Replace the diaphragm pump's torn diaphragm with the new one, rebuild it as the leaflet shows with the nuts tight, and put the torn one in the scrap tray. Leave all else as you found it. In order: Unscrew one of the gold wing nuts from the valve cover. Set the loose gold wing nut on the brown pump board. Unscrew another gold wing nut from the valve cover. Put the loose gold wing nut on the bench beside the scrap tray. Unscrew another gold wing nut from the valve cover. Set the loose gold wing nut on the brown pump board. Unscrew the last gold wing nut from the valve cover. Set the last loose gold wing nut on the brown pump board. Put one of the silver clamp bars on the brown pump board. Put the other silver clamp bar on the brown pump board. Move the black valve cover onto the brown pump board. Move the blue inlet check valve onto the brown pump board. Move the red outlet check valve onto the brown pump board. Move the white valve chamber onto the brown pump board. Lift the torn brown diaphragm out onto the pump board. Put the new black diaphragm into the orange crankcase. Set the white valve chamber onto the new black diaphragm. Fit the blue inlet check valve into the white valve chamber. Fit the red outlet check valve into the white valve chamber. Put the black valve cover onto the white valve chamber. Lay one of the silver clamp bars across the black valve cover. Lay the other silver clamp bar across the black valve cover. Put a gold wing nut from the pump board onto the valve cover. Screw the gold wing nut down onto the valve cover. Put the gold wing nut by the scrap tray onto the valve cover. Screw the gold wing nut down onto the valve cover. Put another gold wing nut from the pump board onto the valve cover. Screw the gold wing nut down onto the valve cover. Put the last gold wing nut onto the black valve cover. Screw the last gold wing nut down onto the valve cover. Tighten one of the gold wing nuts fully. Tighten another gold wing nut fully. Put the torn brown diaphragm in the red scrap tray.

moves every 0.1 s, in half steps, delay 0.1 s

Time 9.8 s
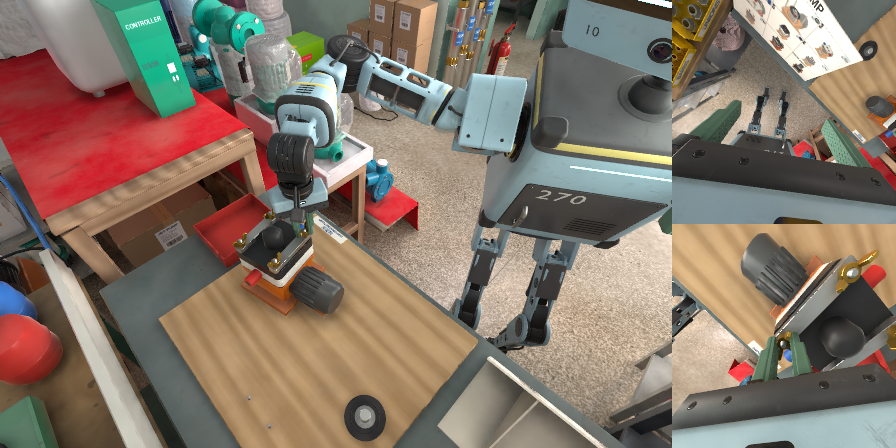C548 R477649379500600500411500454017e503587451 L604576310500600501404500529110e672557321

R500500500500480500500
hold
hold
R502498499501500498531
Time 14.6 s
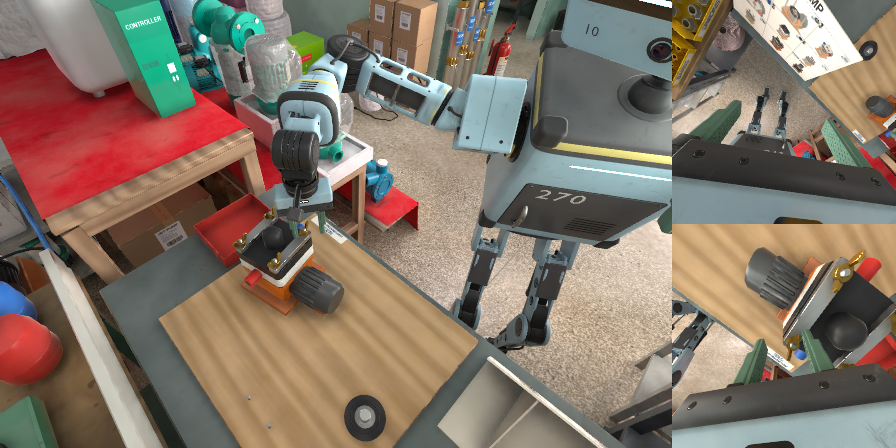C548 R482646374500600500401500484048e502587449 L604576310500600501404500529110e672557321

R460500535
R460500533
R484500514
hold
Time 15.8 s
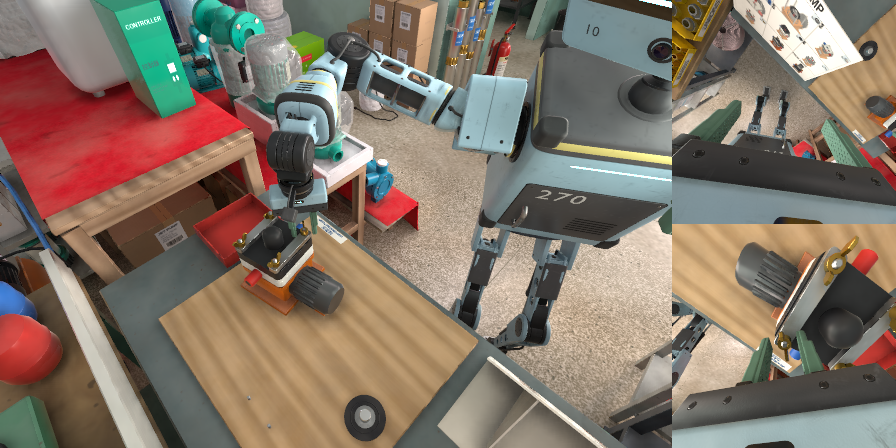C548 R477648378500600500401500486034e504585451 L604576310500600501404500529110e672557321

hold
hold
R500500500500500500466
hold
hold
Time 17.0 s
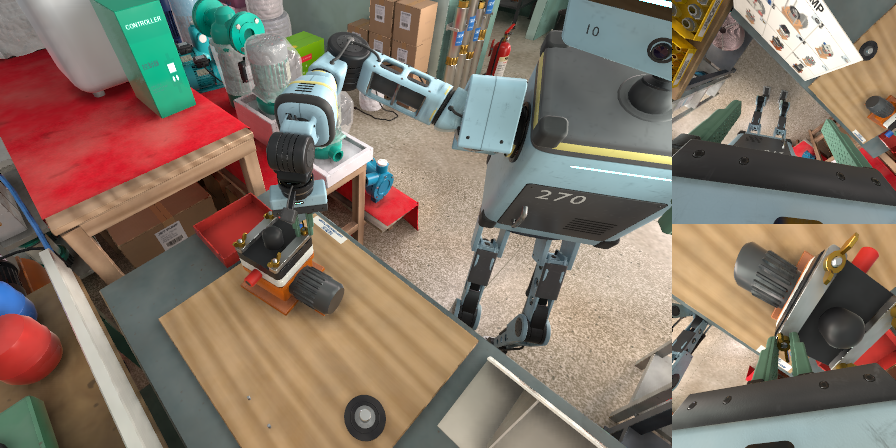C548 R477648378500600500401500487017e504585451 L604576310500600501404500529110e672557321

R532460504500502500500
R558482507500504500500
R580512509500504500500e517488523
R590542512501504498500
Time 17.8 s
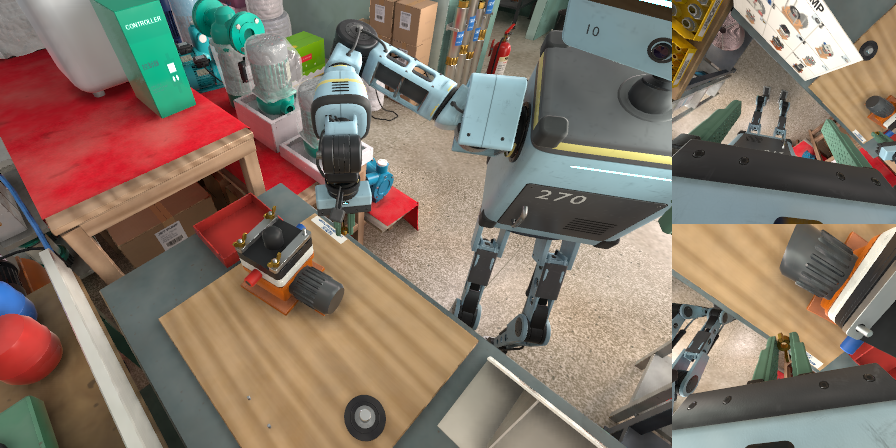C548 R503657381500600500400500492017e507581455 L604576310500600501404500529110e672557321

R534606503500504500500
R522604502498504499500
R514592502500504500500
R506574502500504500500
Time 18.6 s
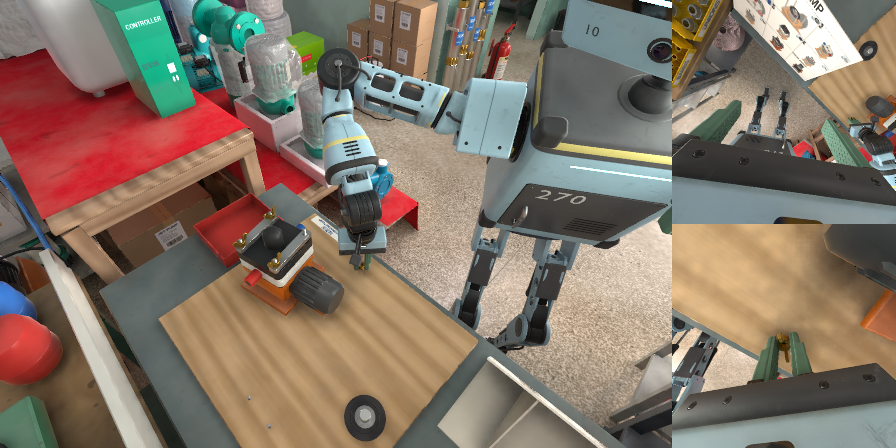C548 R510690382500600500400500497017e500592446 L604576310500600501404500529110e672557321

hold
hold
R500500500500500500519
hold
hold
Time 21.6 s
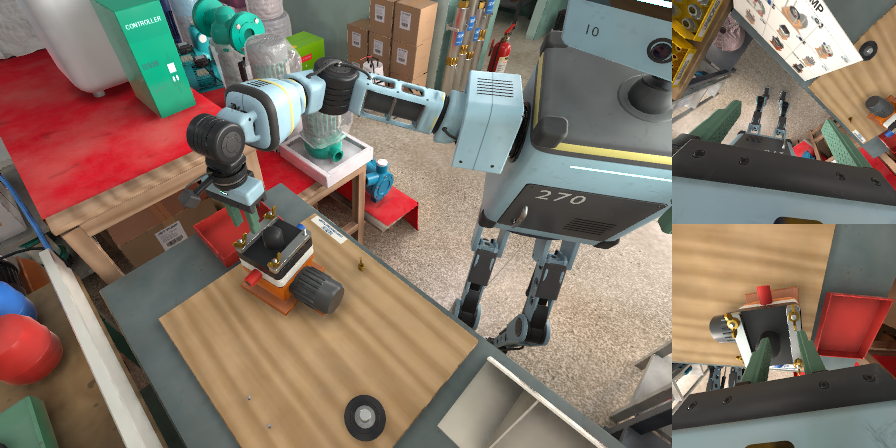C548 R446638373501600500414501550036e497588431 L604576310500600501404500529110e672557321

R473532493499514502500
R486522498499510502500
hold
R500500500
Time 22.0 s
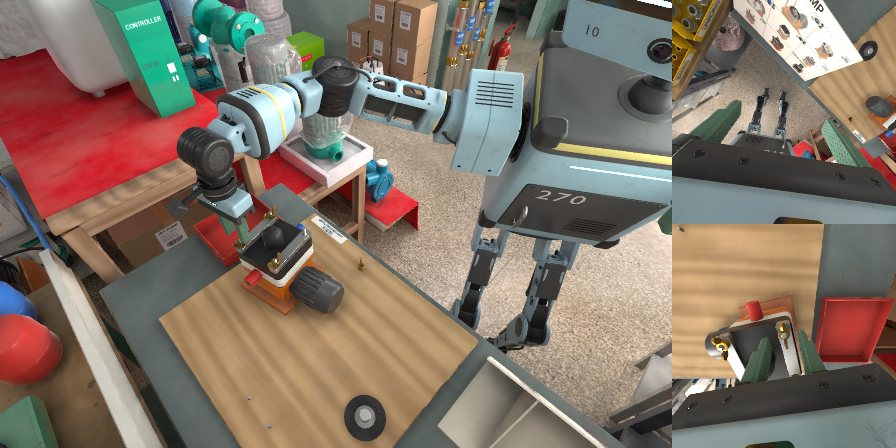C548 R442642373500600500417500556036e496588428 L604576310500600501404500529110e672557321

hold
hold
R500524500
R502544501
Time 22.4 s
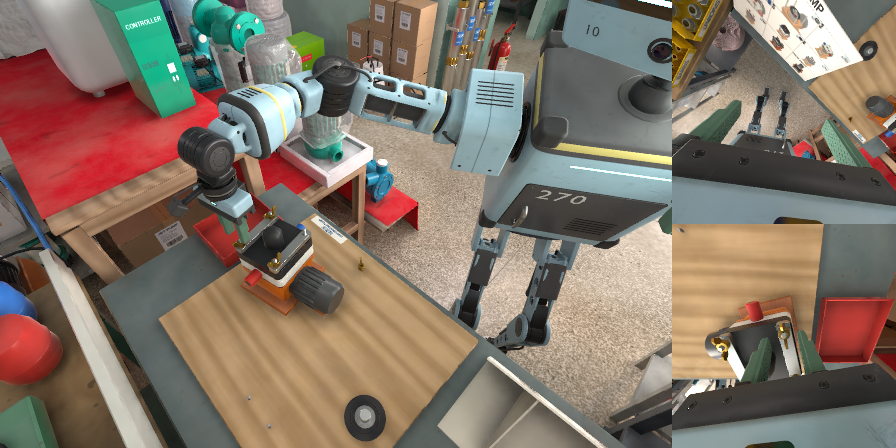C548 R442644372499600500417500556036e496589428 L604576310500600501404500529110e672557321

R502540501501500498500
R500518500
R500506500
hold
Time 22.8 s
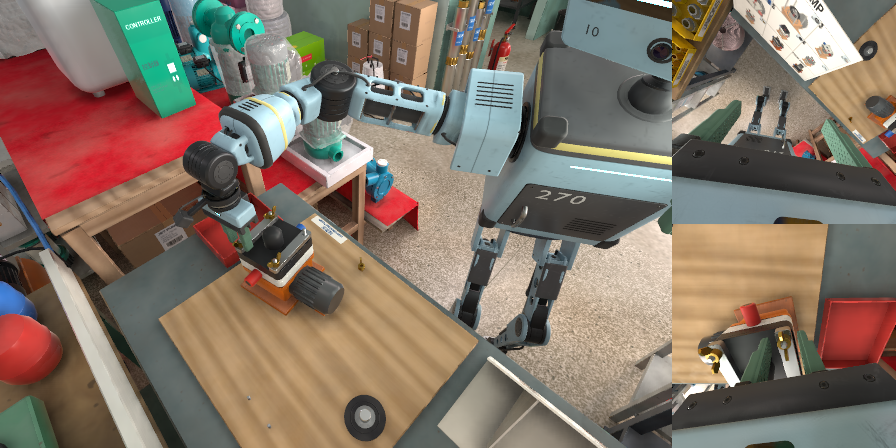C548 R442649372500600500417500556036e495591428 L604576310500600501404500529110e672557321

hold
R500500500500500500464
hold
hold
hold
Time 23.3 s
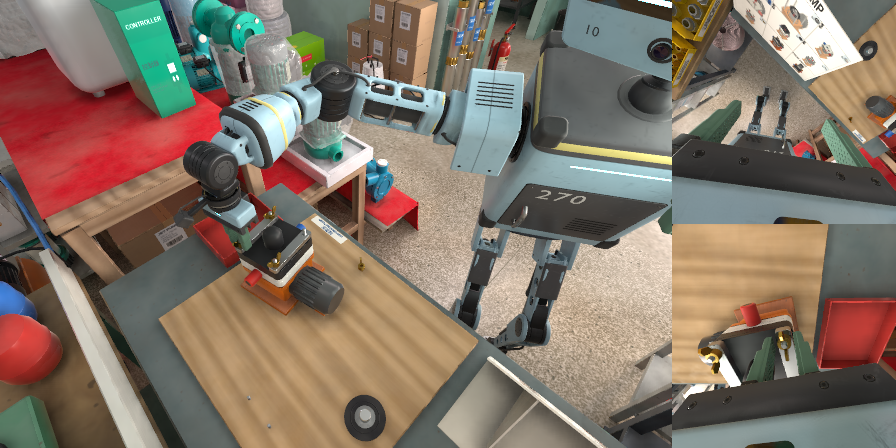C548 R442649373500600500417500556017e495591428 L604576310500600501404500529110e672557321

R501500498500494500500
R501500498500466500500
R500500500500434500500
R500500500498418499500
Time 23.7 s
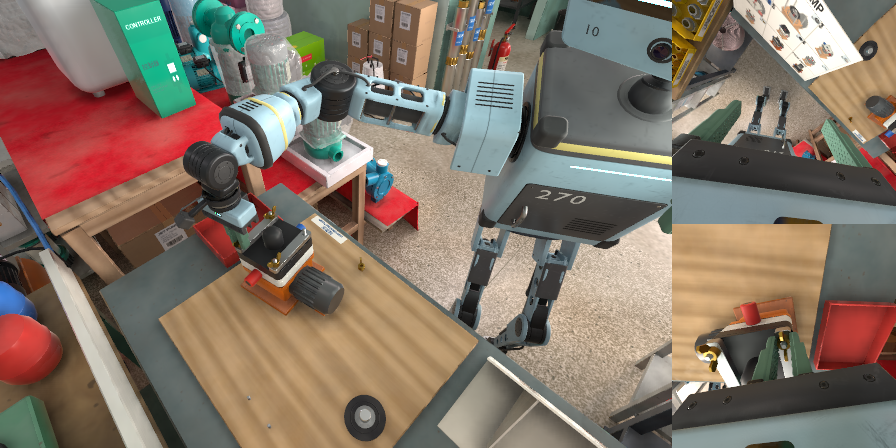C548 R442649372500600500409500542017e495592428 L604576310500600501404500529110e672557321

R500500500498414499500
R502500501499414502500
R502500501499416502500
R500500500500414500500
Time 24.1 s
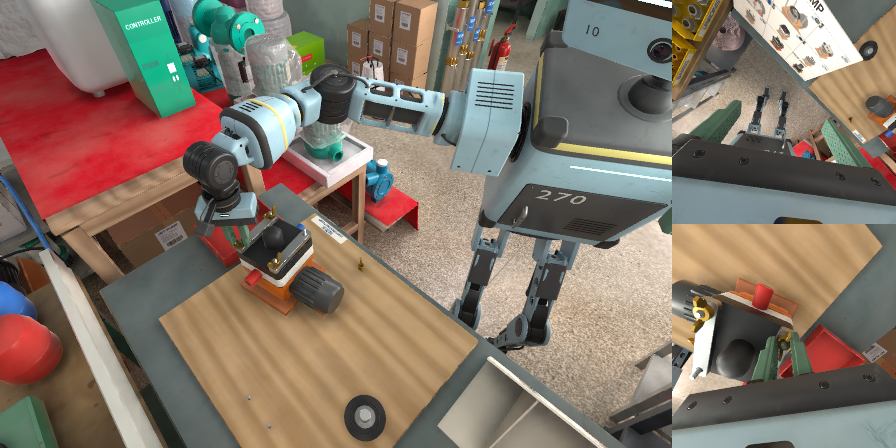C548 R442649372500600500402500481017e495593429 L604576310500600501404500529110e672557321

R500500500500420500500
R500500500500450500500
R500500500500482500500
hold
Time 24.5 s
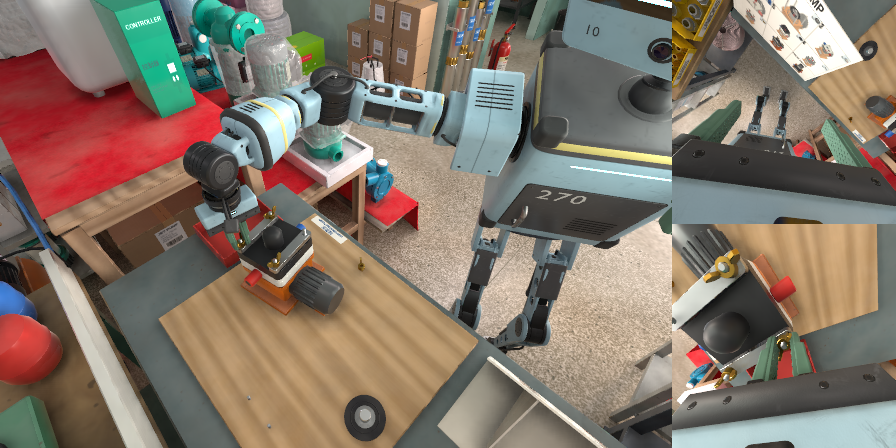C548 R442649372500600500420500440017e495594429 L604576310500600501404500529110e672557321

hold
R500498500500500500531
R501494498
R503486482498500501500
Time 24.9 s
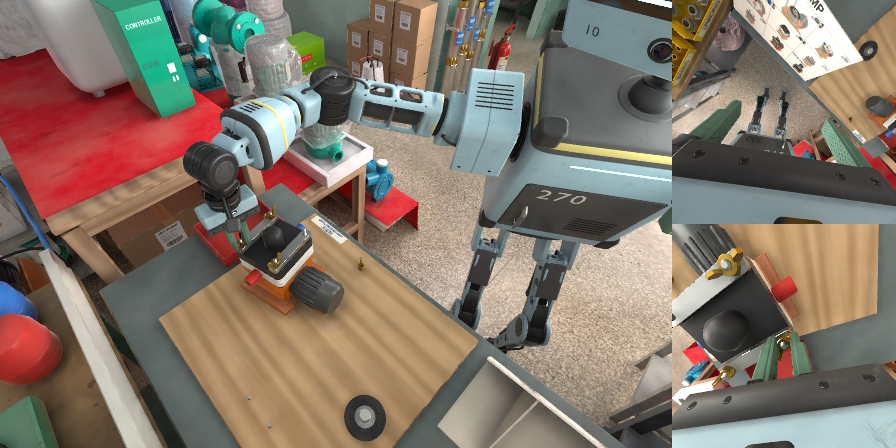C548 R442649372500600500420500439031e495594429 L604576310500600501404500529110e672557321

R502480471497500503500
R488486499499502504500
R468494533499506502500
R451502536500508500500
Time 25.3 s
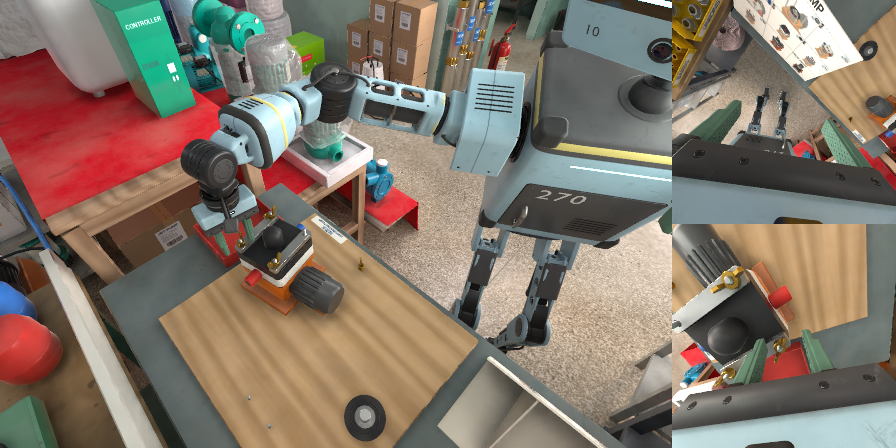C548 R441646371498600499420498440048e495592428 L605576310500600501404500529110e672557321

R446500516500506500500
R457498484500506500500
R472500457500506500500
R497500443499506502500
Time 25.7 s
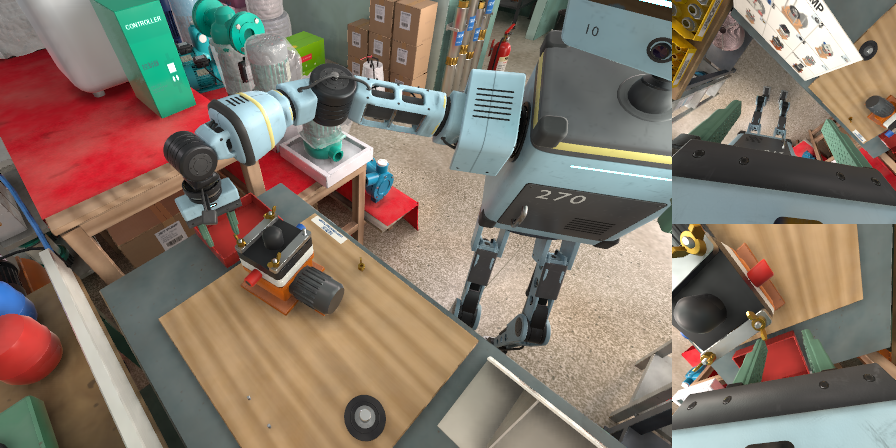C548 R431646372499600499417499445048e495589415 L604576310500600501404500529110e672557321

R521500444499508502500
R543500462500508500500
R552498485500506500500
R545500516500506500500
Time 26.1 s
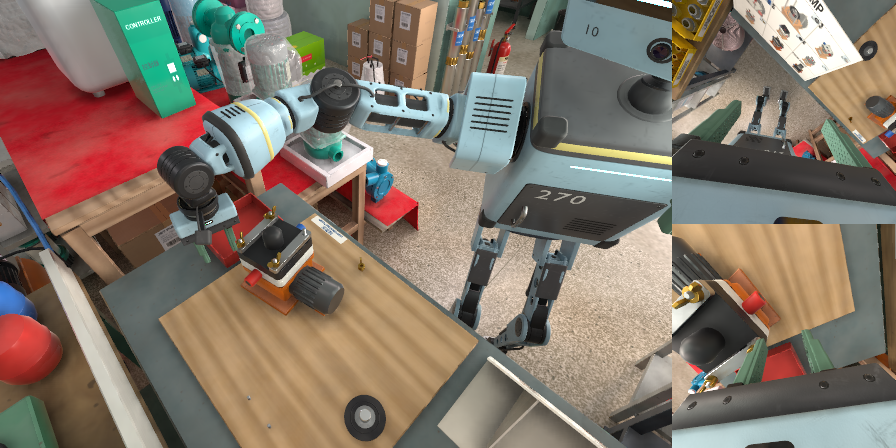C548 R437646363498600500414498448048e496587415 L604576310500600501404500529110e672557321

R531500539498508499500e499514574
R506502555
R482500557501506498500
R461502545502508499500
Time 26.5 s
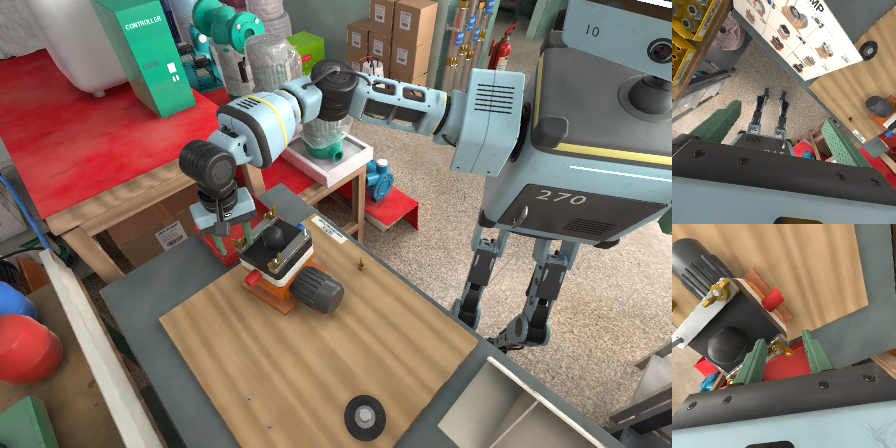C548 R441646371498600499412497452048e495591428 L604576310500600501404500529110e672557321

R448502525500508500500
R452500495500506500500
R466500466500506500500
R490500445500506500500
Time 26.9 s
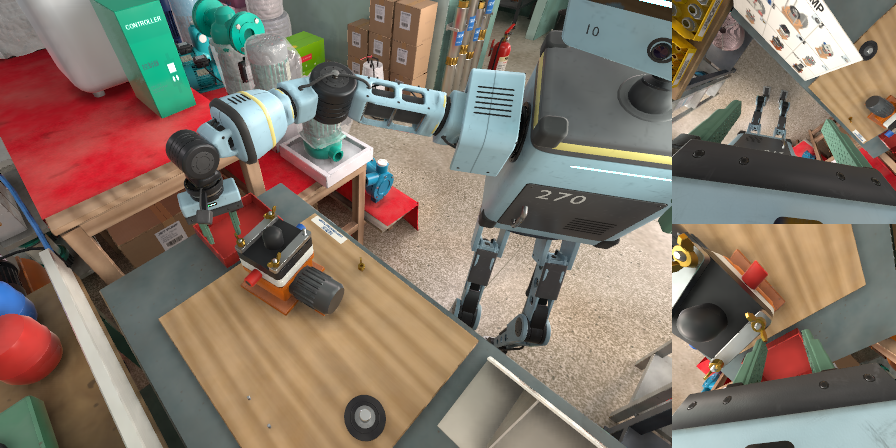C548 R431646374499600499410498457049e495589417 L604576311500600501404500529110e672557321

R512500439499506502500
R535500454499508502500
R549498474500508500500e505480528
R547498511500506500500e501490558
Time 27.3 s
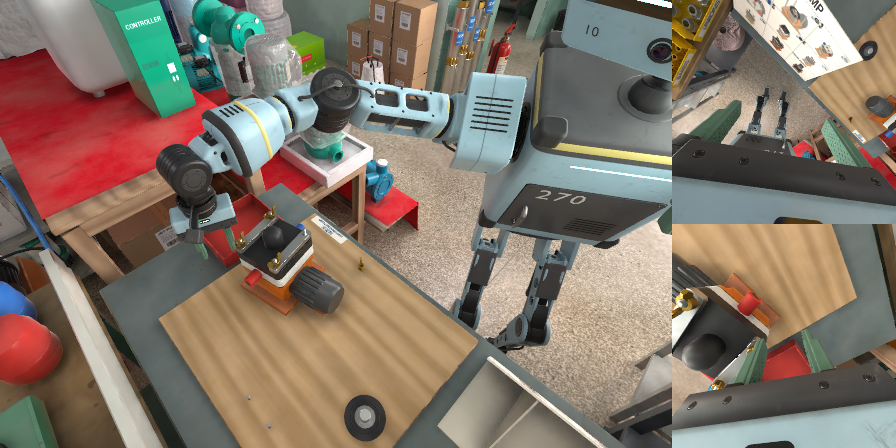C548 R435646364498600500408498462048e496586414 L604576310500600501404500529110e672557321

R536498537498506499500e499506574
R514500556498508499500e497522572
R490500559501506498500e499528551
R467502551502506499500e496520515
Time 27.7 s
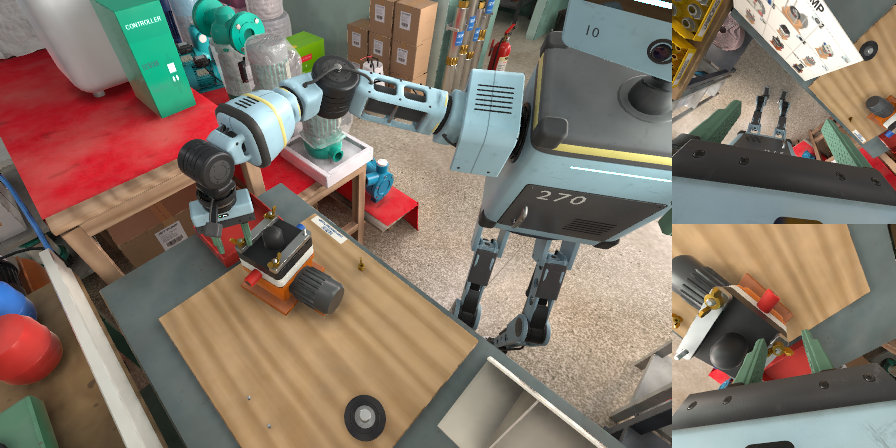C548 R440646371497600498406497467048e496589428 L604576310500600501404500529110e672557321

R454502533502506499500e497500479
R453502504500506500500e499486450
R461500477500506500500
R479500455500506500500
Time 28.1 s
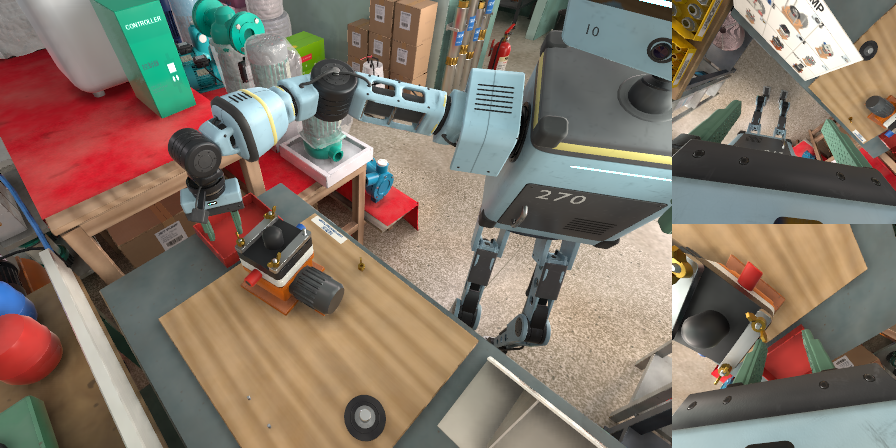C548 R432646376498600499404498471048e496588419 L604576310500600501404500529110e672557321

R500500440499506502500
R523500446499506502500
R540498459499508502500
R546498492500508500500
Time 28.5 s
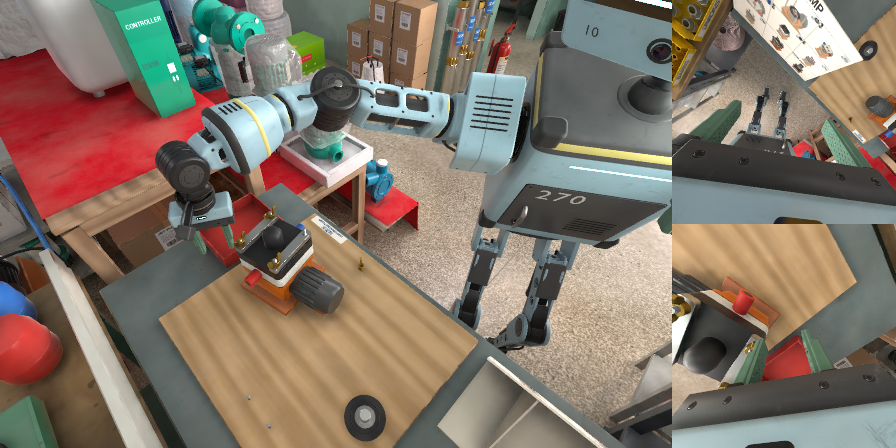C548 R433646365498600499403498475048e496586413 L604576310500600501404500529110e672557321

R544498522500508500500
R529500547501506498500
R508500562499506498500
R482502557
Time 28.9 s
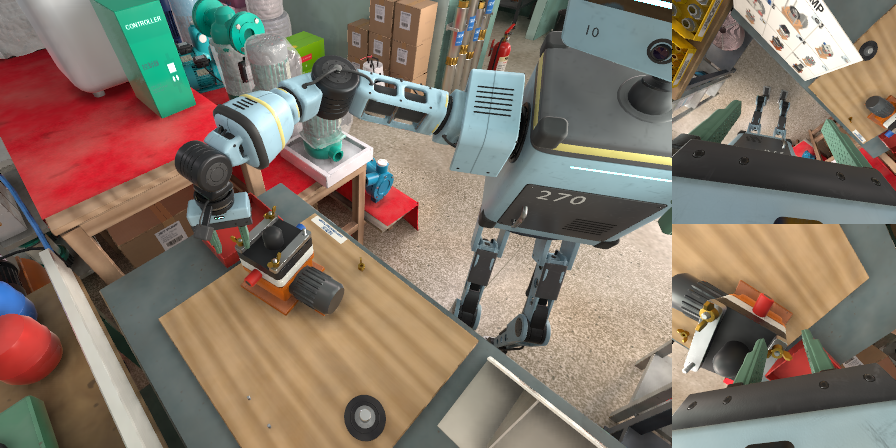C548 R440646370498600499402497480048e496589428 L604576310500600501404500529110e672557321

R463502544
R487500509502500499500
R535500470503500497500
R547498465
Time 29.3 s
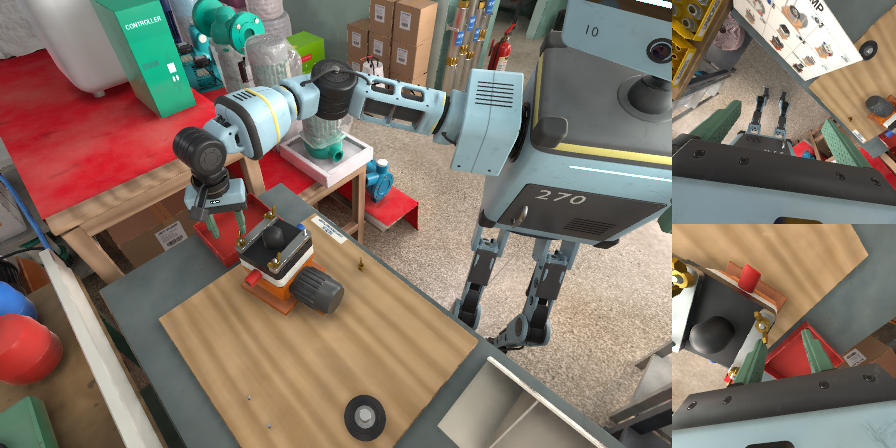C548 R438646376499600499402499482048e496590428 L604576310500600501404500529110e672557321

R525498484
hold
R498502499501500498500
hold
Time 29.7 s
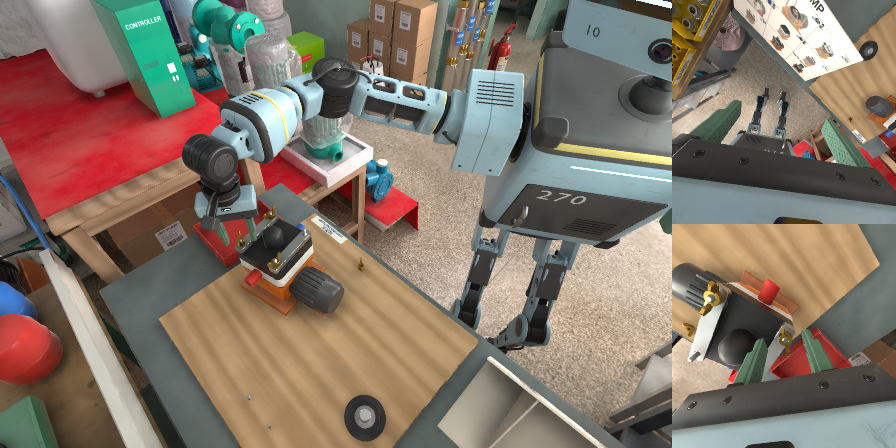C548 R442646373500600500402500482048e496589428 L604576310500600501404500529110e672557321

hold
R500506500500502500487
R500512500500504500486
R500514500500506500500
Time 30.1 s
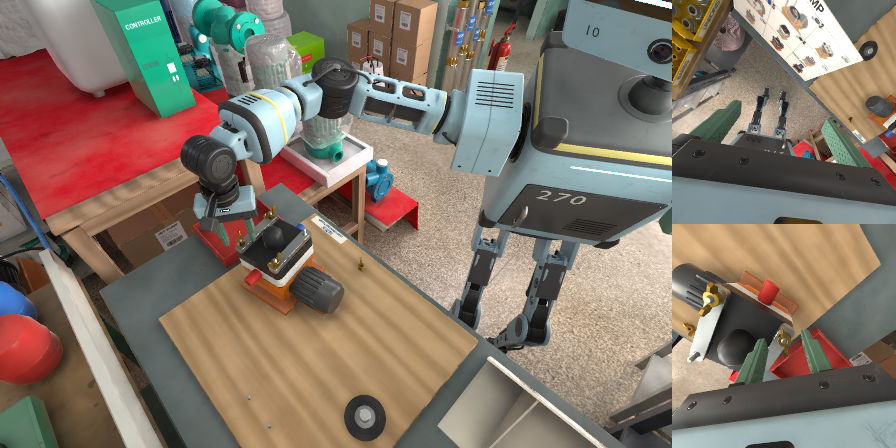C548 R442647372500600500402500483034e496589428 L604576310500600501404500529110e672557321

R500508500
R500502500500504500500
hold
hold
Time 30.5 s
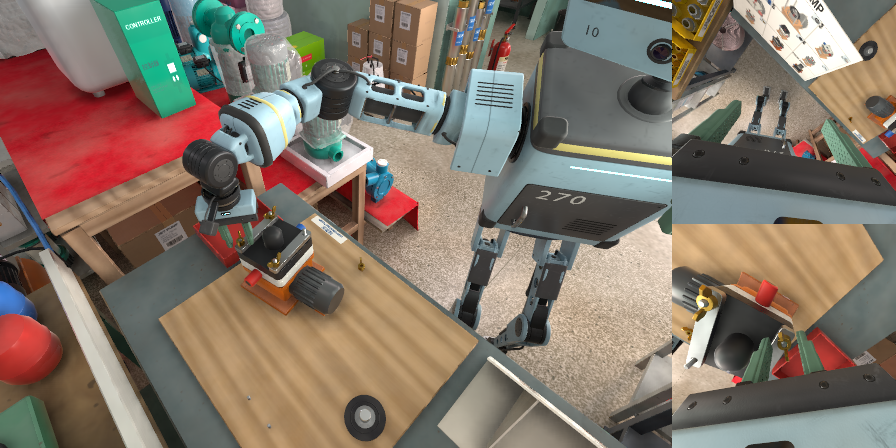C548 R442648373500600500401500486034e496590428 L604576310500600501404500529110e672557321

R500500500500500500466
hold
hold
hold
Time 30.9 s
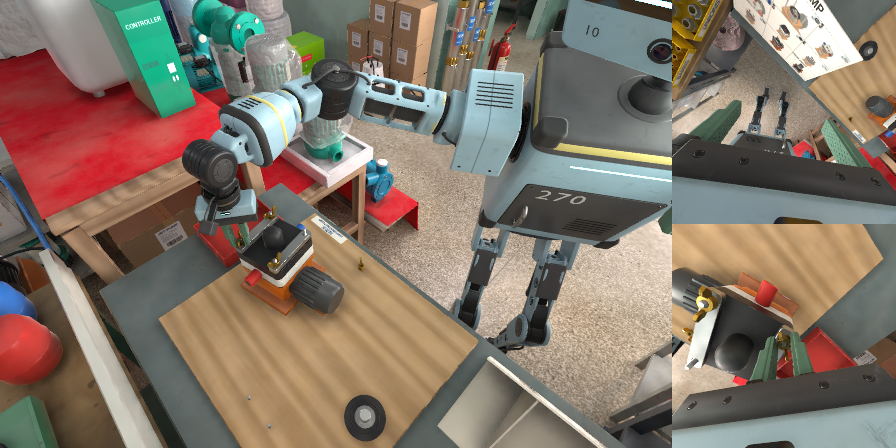C548 R442648372500600500401500486017e496590428 L604576310500600501404500529110e672557321

hold
hold
R500478500
R502458507
R506454524e507490527
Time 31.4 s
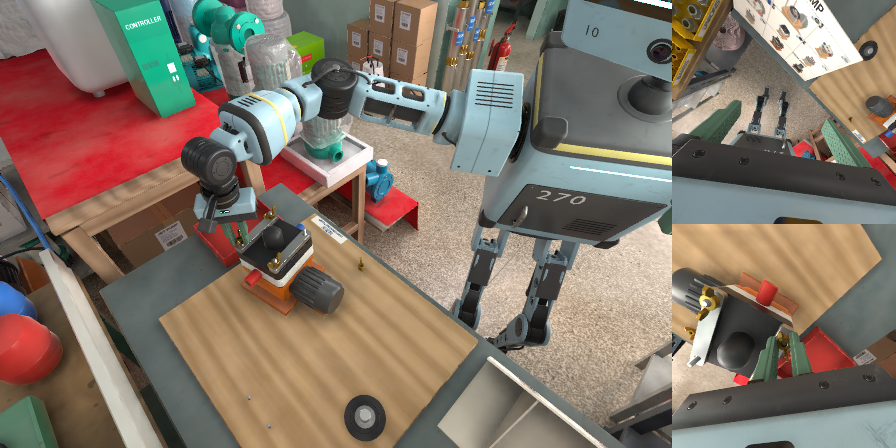C548 R442644373500600500401500486017e496588429 L604576310500600501404500529110e672557321

R511466542e511492544
R513474551500502500500e516482550
R515480558e523464552
R518486565500502500500e529456553
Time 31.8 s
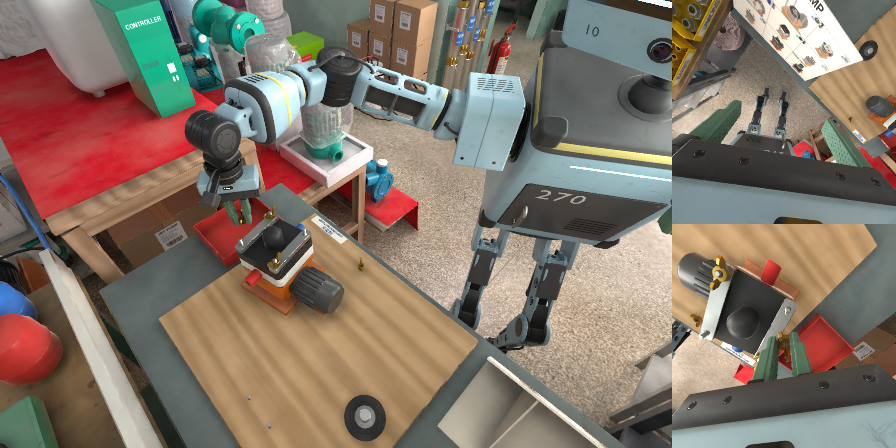C548 R445638383500600500401500487017e499584439 L604576310500600501404500529110e672557321

R519490574501504498500
R524498587
R525506598501504498500
R528524603
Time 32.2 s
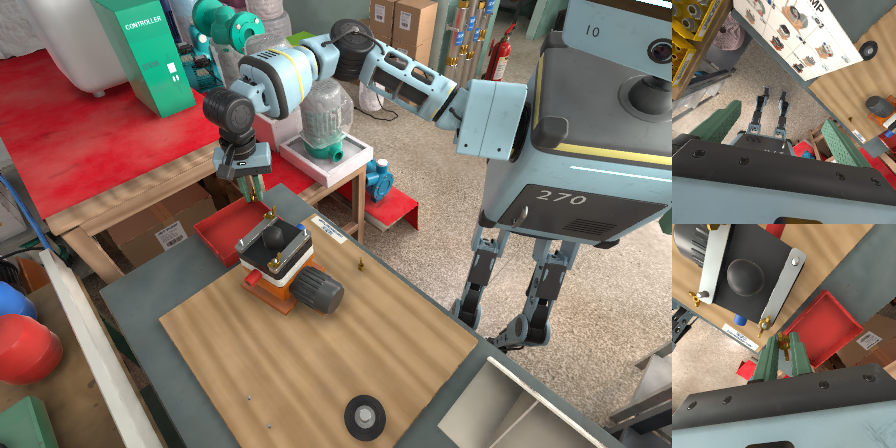C548 R450637401500600499401500489017e508577452 L604576310500600501404500529110e672557321

R529540601500504500500
R525556590500504500500
R522568580501504498500
R517582567
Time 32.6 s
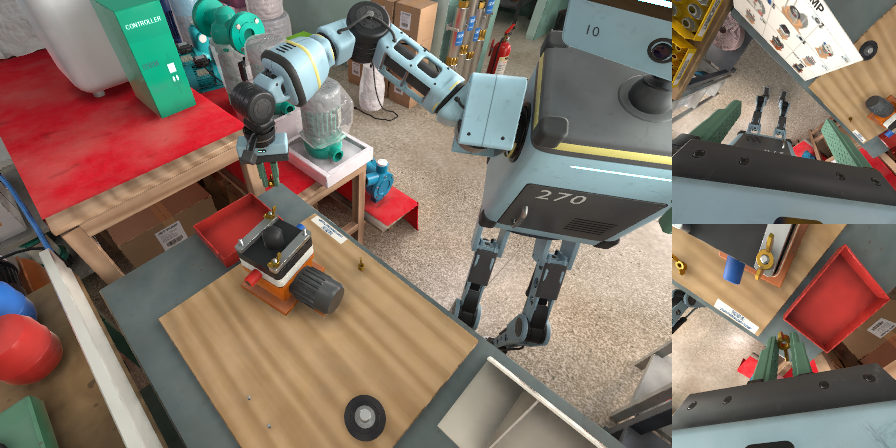C548 R456648421500600499400500492017e517575465 L604576310500600501404500529110e672557321

R514592556502504501500
R511598542
R510602534500504500500
R506606522
